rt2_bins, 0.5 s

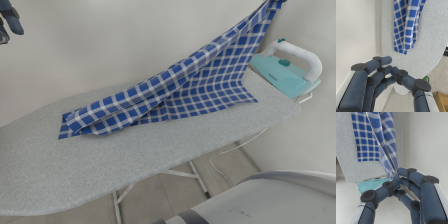R 541 -466 1164, 36 -1 -93, 93 0 36, 0, tips 0 6 141, 23 19 145, 0 23 147, -23 0 143. L 539 114 1168, 37 0 -93, -93 0 -37, 0, tips 0 5 141, 23 -9 144, 0 -5 149, -23 4 143. Camera 215 -30 1263, 61 -26 -75, -38 -92 0

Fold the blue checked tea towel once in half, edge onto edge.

0 116 128 173 128 100 129 255 128 128 128 128 128 128 128 128 128 128 128 128 116 128 173 129 101 128 255 128 128 128 128 128 128 128 125 128 128 128 128
